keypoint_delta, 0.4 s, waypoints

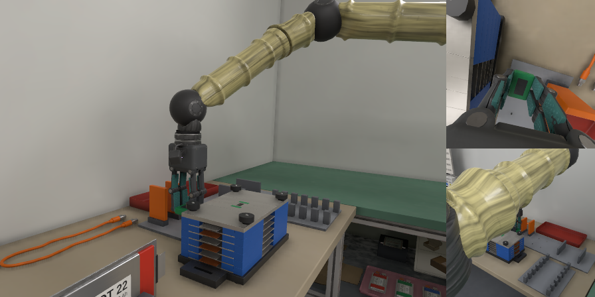R -80 228 710, 1 100 0, -84 1 54, 37. Base. Camera 1130, 0 13 99, 100 -3 0

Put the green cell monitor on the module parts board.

R499512501493501504506501496 B500500499
